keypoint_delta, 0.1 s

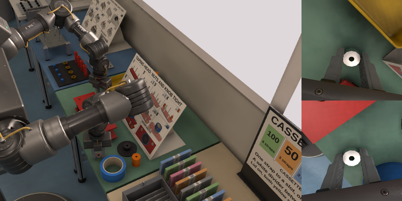R -161 1045 809, 0 100 0, 99 0 17, 27. L -198 1039 1193, 0 100 0, 87 0 -50, 26. Camera 1064, 4 66 75, 100 -6 0

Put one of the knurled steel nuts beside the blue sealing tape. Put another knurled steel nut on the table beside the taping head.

R500500499526500505473500496 L500507500478500513523500487
